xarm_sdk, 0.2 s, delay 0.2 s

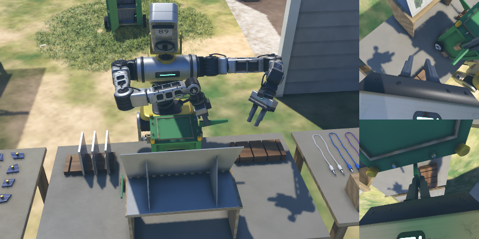R 348 159 267, 0 33 -94, -100 1 0, 7. L 445 343 330, 29 -41 -86, -82 -57 0, 30. Base. Camera 1713 -99 1334, -79 8 -61, 10 100 0
right.set_servo_cartesian([348.5, 159.1, 266.7, 179.8, 19.5, -90.6])
right.set_gripper_position(54)
left.set_servo_cartesian([445.2, 342.6, 330.1, -180.0, -30.2, -55.1])
left.set_gripper_position(230)
base.move(0.0, 0.0, 0.0)

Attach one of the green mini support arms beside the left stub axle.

right.set_servo_cartesian([348.6, 159.2, 261.7, 179.9, 19.5, -90.6])
right.set_gripper_position(0)
base.move(-0.2, -0.1, 0.0)
